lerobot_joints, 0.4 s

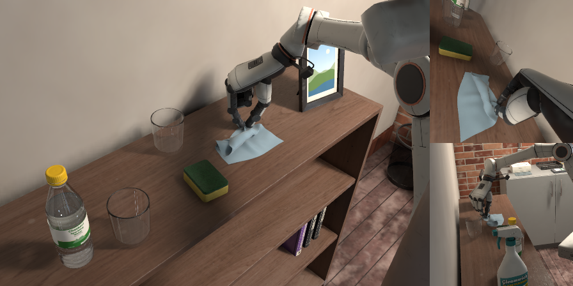R joints -17 23 85 17 77 -110, 591 302 974, 0 0 -100, 0 100 0, 0, tips 22 55 174, 23 76 176, 9 64 89, -14 61 79, -31 59 72. Torso joints 423. Camera -340 378 1631, 79 0 -62, 3 -100 3
{"j1.pos": -16.9, "j2.pos": 22.6, "j3.pos": 85.3, "j4.pos": 17.5, "j5.pos": 77.3, "j6.pos": -109.5, "grip.pos": 0, "thumb_x.pos": 21.8, "thumb_y.pos": 55.4, "thumb_z.pos": 174.4, "index_x.pos": 23.5, "index_y.pos": 76.1, "index_z.pos": 176.1, "middle_x.pos": 9.0, "middle_y.pos": 63.7, "middle_z.pos": 88.8, "ring_x.pos": -14.2, "ring_y.pos": 61.1, "ring_z.pos": 79.3, "little_x.pos": -30.9, "little_y.pos": 59.3, "little_z.pos": 72.1, "t1.pos": 422.8}

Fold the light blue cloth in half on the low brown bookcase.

{"j1.pos": -16.8, "j2.pos": 18.7, "j3.pos": 88.5, "j4.pos": 18.8, "j5.pos": 71.0, "j6.pos": -99.1, "grip.pos": 0, "thumb_x.pos": 23.7, "thumb_y.pos": 70.8, "thumb_z.pos": 169.8, "index_x.pos": 26.4, "index_y.pos": 62.5, "index_z.pos": 171.4, "middle_x.pos": 8.8, "middle_y.pos": 63.3, "middle_z.pos": 89.2, "ring_x.pos": -14.4, "ring_y.pos": 61.6, "ring_z.pos": 78.9, "little_x.pos": -30.2, "little_y.pos": 59.1, "little_z.pos": 72.6, "t1.pos": 423.0}
